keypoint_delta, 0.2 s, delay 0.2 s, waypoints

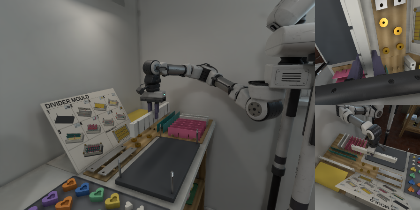R -25 245 782, 0 100 0, -91 0 42, 20. Base. Camera 397, -1 24 97, 100 3 0

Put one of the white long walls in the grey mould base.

R496498479481500507517500491
